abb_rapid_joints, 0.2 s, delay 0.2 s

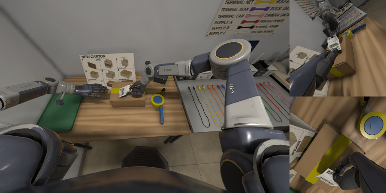R joints 2 96 -126 67 -46 37 -54, 522 127 945, -4 90 -43, 10 -42 -90, 0, tips 16 43 123, 22 52 126, 7 52 125, -12 47 122, -28 49 109. L joints 73 93 -129 73 -14 54 72, 446 373 917, 7 -16 -98, -43 89 -17, 29, tips 55 -104 74, 27 -143 97, 4 -153 102, -18 -145 98, -40 -123 85. Torso joints 631. Base. Head 3 56. Camera 105 7 1480, 55 3 -83, 6 -100 0
T_ROB_R: MoveAbsJ [2.5,95.8,-126.0,67.1,-46.1,37.5,-53.7], vmax, fine, tool0;
T_ROB_R: g_MoveTo 0.0;
T_ROB_R: Set_thumb [15.8,43.1,123.1];
T_ROB_R: Set_index [21.6,51.5,125.9];
T_ROB_R: Set_middle [6.7,52.5,125.0];
T_ROB_R: Set_ring [-12.4,46.8,121.7];
T_ROB_R: Set_little [-28.1,48.8,109.3];
T_ROB_L: MoveAbsJ [73.3,93.5,-128.7,73.1,-14.1,54.0,72.1], vmax, fine, tool0;
T_ROB_L: g_MoveTo 29.3;
T_ROB_L: Set_thumb [55.3,-103.6,74.2];
T_ROB_L: Set_index [26.5,-143.1,96.6];
T_ROB_L: Set_middle [4.0,-152.8,102.3];
T_ROB_L: Set_ring [-17.6,-144.7,97.8];
T_ROB_L: Set_little [-39.9,-122.9,84.9];
Set_torso [631.2];
Set_base [0.0,0.0,0.0];
Set_head [3.5,56.1];

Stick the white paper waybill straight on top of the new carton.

T_ROB_R: MoveAbsJ [2.2,95.8,-126.2,66.9,-46.0,38.1,-53.4], vmax, fine, tool0;
T_ROB_R: Set_thumb [20.8,76.1,104.1];
T_ROB_R: Set_index [18.1,25.7,111.9];
T_ROB_R: Set_middle [4.7,40.5,118.1];
T_ROB_R: Set_ring [-12.4,46.7,121.7];
T_ROB_R: Set_little [-28.0,48.8,109.3];
T_ROB_L: MoveAbsJ [72.6,93.7,-128.8,75.3,-14.2,51.5,73.2], vmax, fine, tool0;
T_ROB_L: g_MoveTo 29.8;
T_ROB_L: Set_thumb [54.8,-103.9,74.2];
T_ROB_L: Set_index [26.6,-143.1,96.5];
T_ROB_L: Set_middle [4.0,-152.4,102.5];
T_ROB_L: Set_ring [-17.7,-144.9,97.7];
T_ROB_L: Set_little [-40.0,-122.4,85.2];
